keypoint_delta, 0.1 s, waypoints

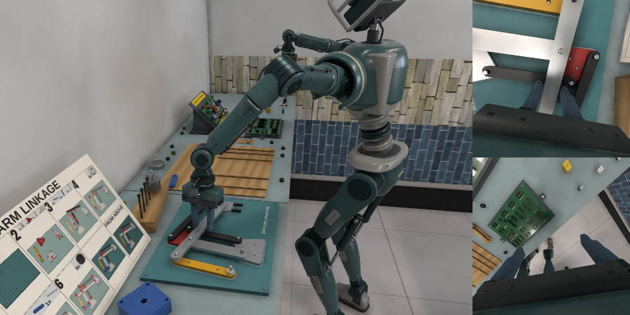R 254 411 1846, 0 100 0, 64 0 77, 110. L -104 613 864, -5 99 -11, -91 0 42, 36. Base. Camera 652, 0 42 91, 100 1 0

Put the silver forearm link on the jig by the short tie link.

R500500500 L499490503495500504503500500 B500500500
